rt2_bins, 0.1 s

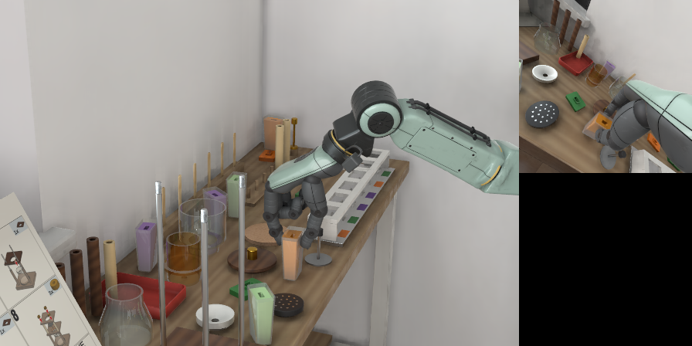R 169 477 72, 0 0 -100, 62 79 0, 11, tips 19 34 148, 21 75 150, 8 53 83, -13 49 74. Base. Camera -1054 955 681, 88 -30 -35, -32 -95 1

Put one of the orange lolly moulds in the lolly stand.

0 128 128 128 128 128 128 255 128 128 128 128 128 128 128 128 127 128 129 127 128 128 128
